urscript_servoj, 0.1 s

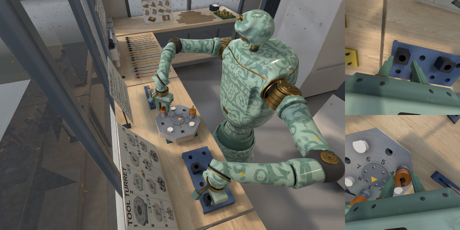R joints 107 19 -103 85 126 -95 46, 539 -69 924, 1 1 -100, 74 -67 0, 41. L joints 109 73 -107 97 121 -97 52, 478 447 902, 0 0 -100, -1 -100 0, 48. Torso joints 269. Base. Camera 674 628 1621, -18 -66 -73, -96 29 -3
servoj([1.8756, 0.3268, -1.7966, 1.4790, 2.2005, -1.6610, 0.7993]) # right
rq_move(160) # right
servoj([1.9016, 1.2703, -1.8715, 1.6843, 2.1047, -1.6851, 0.9118]) # left
rq_move(144) # left
set_torso([0.269])
set_base([0.000, 0.000, 0.0000])

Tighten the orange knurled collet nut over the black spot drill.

servoj([1.9408, 0.3097, -1.8938, 1.4801, 2.2441, -1.5768, 1.2844]) # right
rq_move(184) # right
servoj([1.9023, 1.2716, -1.8713, 1.6864, 2.1047, -1.6856, 0.9129]) # left
set_base([0.000, 0.000, 0.0002])
